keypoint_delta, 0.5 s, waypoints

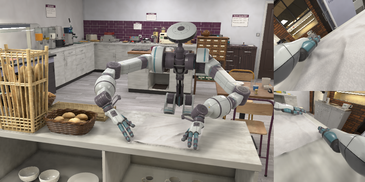R -65 689 1516, 36 93 11, 36 -3 -93, 34, tips 73 128 92, 38 177 119, 7 188 128. L 326 723 1379, -9 92 -37, 23 39 89, 35, tips 72 -128 92, 37 -177 119, 6 -190 125. Camera 1599, 0 27 96, 100 -1 0

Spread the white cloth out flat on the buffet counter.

R501501499497500508501501499t500501500i499499500m498506491 L500506504499498495501501504t500500500
